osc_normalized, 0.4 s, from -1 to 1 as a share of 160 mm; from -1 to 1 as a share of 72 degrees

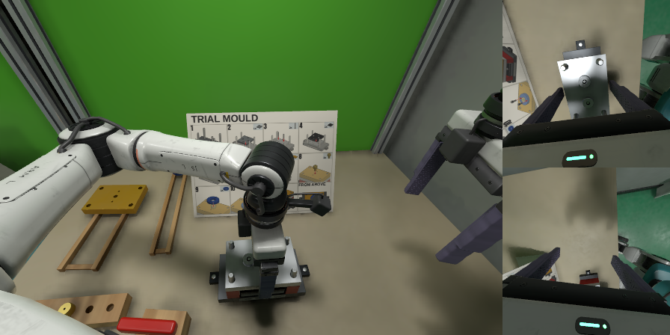R 461 -171 221, 0 0 -100, -99 -16 0, 128. L 350 90 73, 0 0 -100, -90 -45 0, 114. Base. Camera 149 32 510, 71 29 -64, 38 -93 0

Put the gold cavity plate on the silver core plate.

[0.000, 0.000, 0.000, 0.000, 0.000, 0.000, -1.00, -0.001, -0.007, 0.160, 0.000, 0.000, 0.000, -0.78, 0.000, 0.000, 0.000]
